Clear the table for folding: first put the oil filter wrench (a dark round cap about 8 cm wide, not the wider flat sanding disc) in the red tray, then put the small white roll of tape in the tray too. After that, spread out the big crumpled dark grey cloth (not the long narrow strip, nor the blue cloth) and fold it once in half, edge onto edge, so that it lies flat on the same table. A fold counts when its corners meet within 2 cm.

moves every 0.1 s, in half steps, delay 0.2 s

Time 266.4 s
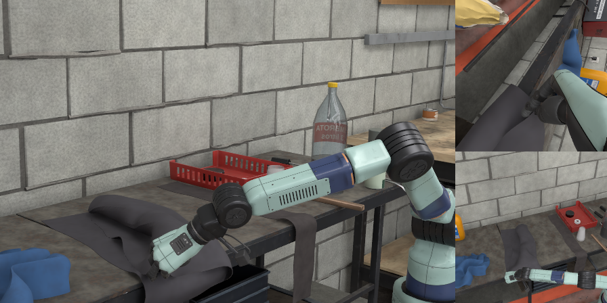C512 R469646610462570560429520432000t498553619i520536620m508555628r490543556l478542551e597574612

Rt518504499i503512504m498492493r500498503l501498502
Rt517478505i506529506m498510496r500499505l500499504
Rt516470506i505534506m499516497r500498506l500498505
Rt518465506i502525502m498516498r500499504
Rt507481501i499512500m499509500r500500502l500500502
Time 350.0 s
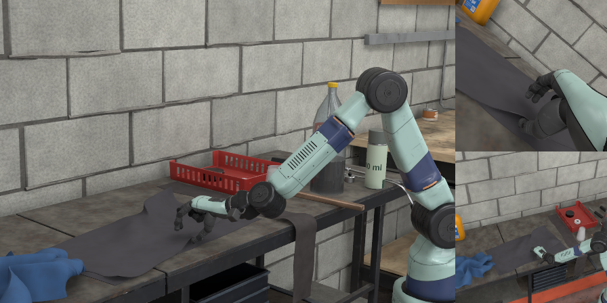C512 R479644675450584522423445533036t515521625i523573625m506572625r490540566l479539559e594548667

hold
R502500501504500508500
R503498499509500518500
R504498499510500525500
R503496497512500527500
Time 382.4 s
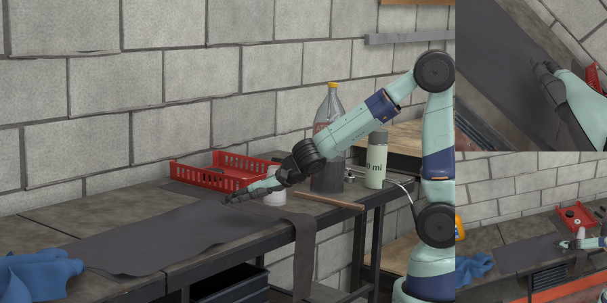C512 R524644708488599506411486544029t556604575i526644597m504653602r483645597l460621588e629537679

R544452539498530495500
R542454536498528495500
R537460532498526495500
R524474521
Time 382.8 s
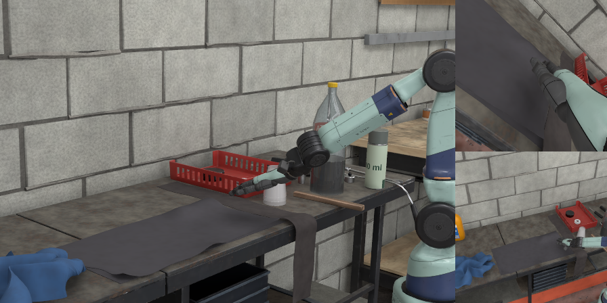C512 R529639713490599507418488555029t556604575i526644597m504653602r483645597l460621588e635536677

hold
R505494504500504500500
hold
hold
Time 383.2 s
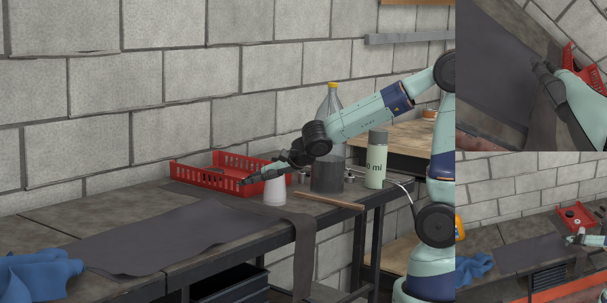C512 R534634717492599506424490564029t556604575i526644597m504653602r483645597l460621588e640536675

hold
hold
Rt503498501i500498502
Rt519481511i500490510m501494506r500491508l500501499
Rt521453530i499482517m501482515r502455523l502481513
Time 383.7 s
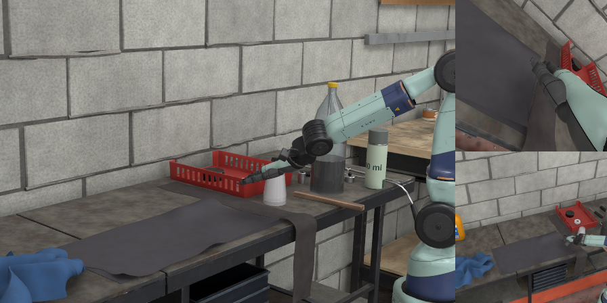C512 R534633717492599507425490565029t556604575i526643597m504653602r483645597l460621588e640536675

Rt500425543i498474520m502466520r505411506l511440512
Rt456411539i498474516m501464516r506411466l517422483
Rt445429521i498480510m501476508r505445450l513444460
Rt459459504i499490505m500486502l510479464
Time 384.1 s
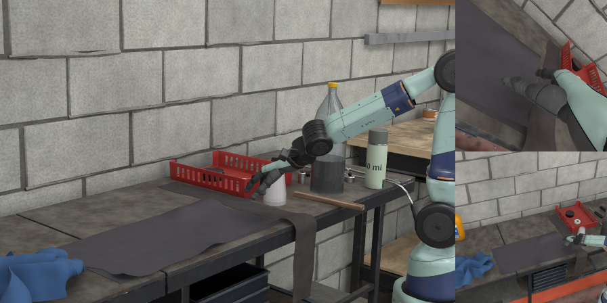C512 R534633717492599507425490565073t562530620i524616620m506620623r488555605l468559599e640536675

Rt481481497r501498489l505498485
Rt490493498m500497500r500500494l502500494
R499504502t494513500i500484501m500488500l501501496
R499510502t496511501m500488500r500500497
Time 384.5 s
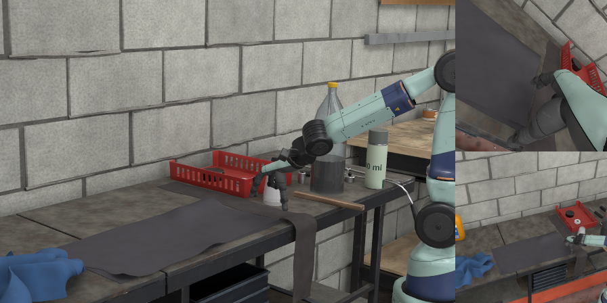C512 R534633717492599507425490565096t520489624i523606624m506606625r490540570l479539563e640536675

R499516502t498513500i500487500m500488500l500500499
R500518500t499511500i500488500m500488500
R500518500t500512500i500487500m500488500
R500518500t500514500i500487500m500488500
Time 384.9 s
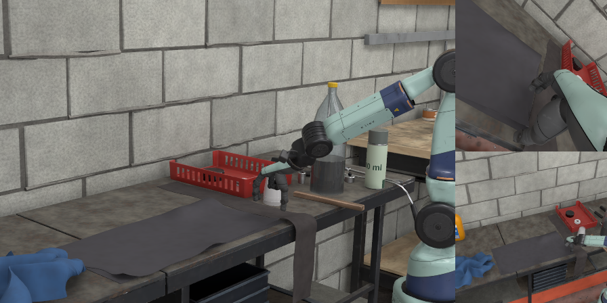C512 R534635717492599507425490565074t515503624i523590625m506593625r490540566l479539560e639536675

R500518500t500511500i500495500m500488500
R500518500t500508500i500495500m500490500
R500518500t500502500m500495500
R500520500t500499500i500499500m501500500
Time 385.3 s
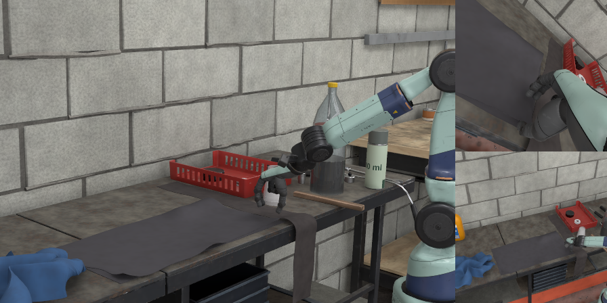C512 R534638717492599507425490565044t515518625i523576625m506577625r490540566l479539560e638536676

R500520500t501509498i500495499m500496499r500500499l500500499
R500520500500498500500t500501500i501500500m500499500r500501500
R500518500t501509499i500496500m500495499r500500499l500500499
R500518500t500497501i500501501m500501501r500500501l501500500
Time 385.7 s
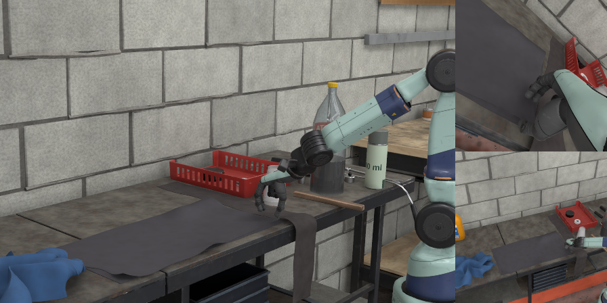C512 R534641717492599507425490565034t515523624i523572625m506573625r490540566l479539559e636536677

R500514500
R500510500
hold
hold
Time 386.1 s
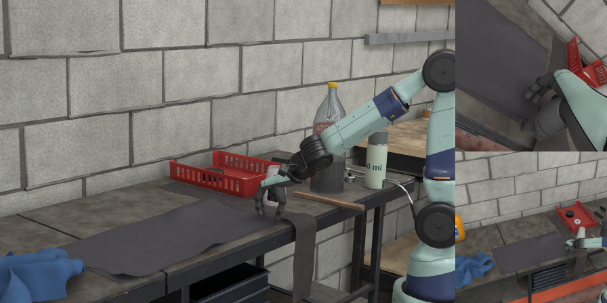C512 R534644717492599507424490564036t515522625i524572626m506573626r490540566l479539559e633537677

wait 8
R500506500
R500510500
R500516500
R500518500
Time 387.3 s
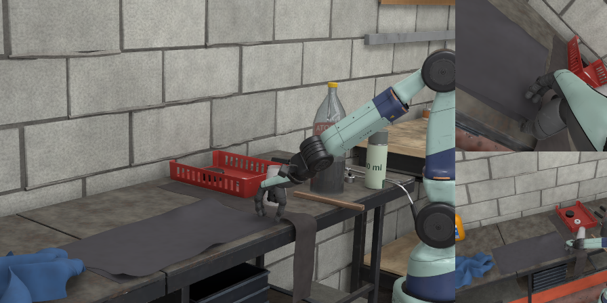C512 R534644717492599507424490564036t515521625i524572626m506573626r490540566l479539559e633537677

R498518499
R498516499
R500512500
hold
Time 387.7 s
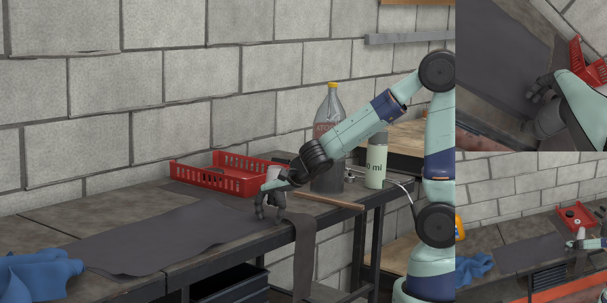C512 R534647717492599507424490564036t515521625i524572626m506573626r490540566l479539559e631537678

R501510503
hold
Rt501499500
hold
